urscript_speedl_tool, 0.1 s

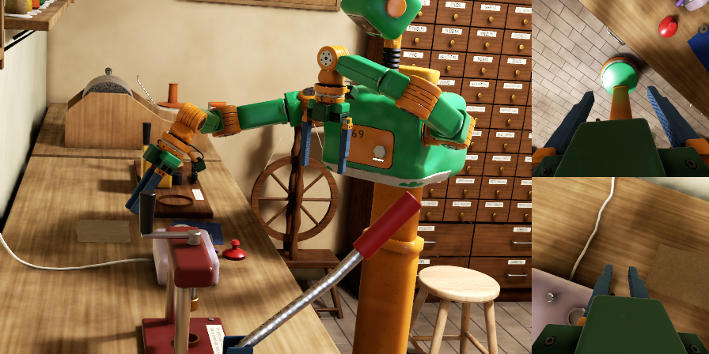R -246 499 1618, -48 84 -26, -45 2 89, 24. L 153 381 1644, 0 100 0, -83 0 55, 80. Camera 607, 2 25 97, 100 -8 0

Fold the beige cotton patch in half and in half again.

speedl(in_tool([0.059, 0.194, 0.103, -0.41, -0.02, 0.60]), a=5) # right
rq_move(192) # right
speedl(in_tool([0.000, 0.000, 0.000, 0.00, 0.00, 0.00]), a=5) # left
rq_move(0) # left
